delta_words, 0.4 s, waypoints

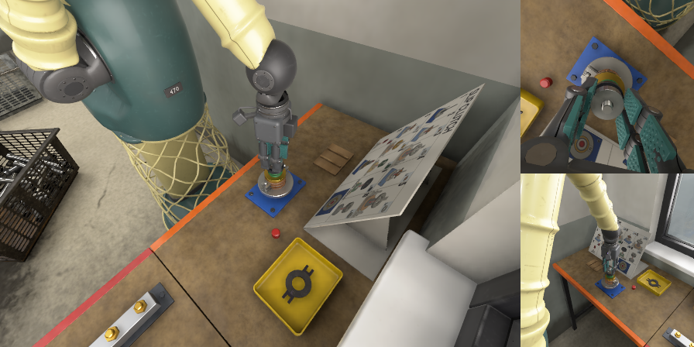R 3 443 393, 0 100 0, 38 0 92, 36. Base. Camera 588, -6 79 61, 100 7 0

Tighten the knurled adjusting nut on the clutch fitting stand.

R right 0 tipaway 0 open 20 B501500500
